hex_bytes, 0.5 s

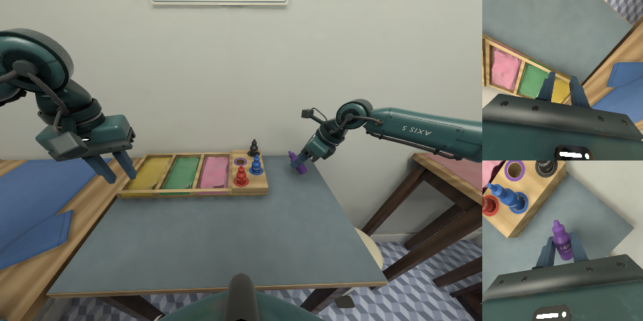R 185 324 422, -38 88 28, 58 0 81, 29. L -254 230 253, 0 99 10, -95 3 -30, 29. Base. Head 0 37. Camera 393, 0 60 80, 100 0 0

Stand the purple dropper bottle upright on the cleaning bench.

82D8047FD82EB637E6C76800800800800800800BC5800800800800800
